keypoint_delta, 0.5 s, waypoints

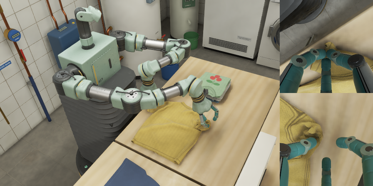R 244 1039 949, 35 93 -9, 53 -27 -80, 40, tips 0 -28 147, 24 14 146, -24 14 146. L -44 1079 1145, 0 100 0, 63 0 78, 3, tips 0 9 147, 7 -5 148, -9 -6 147. Base. Camera 1900, -6 65 75, 100 9 0

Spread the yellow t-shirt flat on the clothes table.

R500484500498501504502499496t500499500i500500500m499501500 L500500501498501496503501503t500490495i486509491m512507492 B500500500
